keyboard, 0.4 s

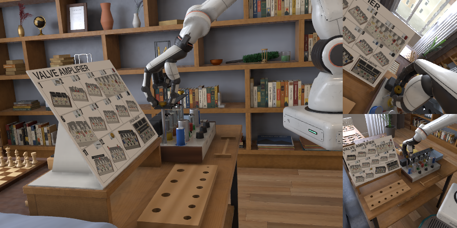R -41 186 1162, 1 100 1, -96 0 28, 36, tips 21 38 176, 34 95 178, 9 96 178, -14 57 94, -31 55 85. Base. Camera 1178, -1 20 98, 100 6 0

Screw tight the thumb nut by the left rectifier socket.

> w1 q12
